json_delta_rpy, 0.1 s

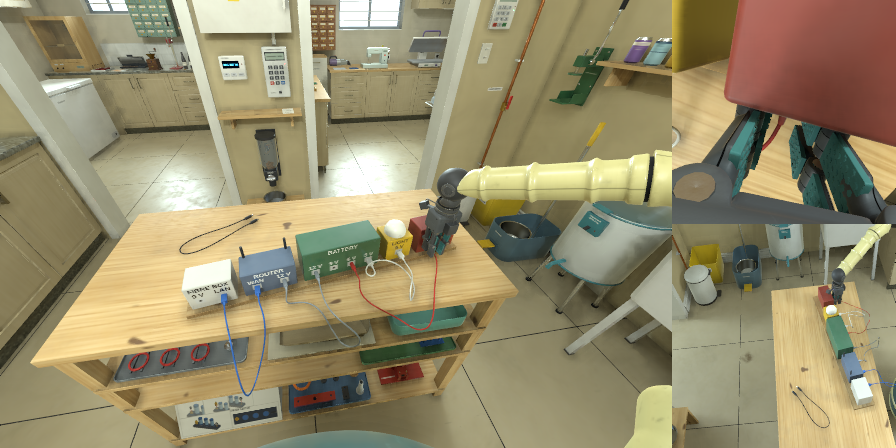R 688 -404 60, 2 0 -100, 18 -98 0, 24. Base. Camera 136 -13 632, 78 -11 -62, -14 -99 0

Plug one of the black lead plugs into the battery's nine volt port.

{"arm": {"position": {"x": -2.1, "y": 0.3, "z": 16.2}, "rotation": {"roll": 0.0, "pitch": 0.0, "yaw": -0.8}}}
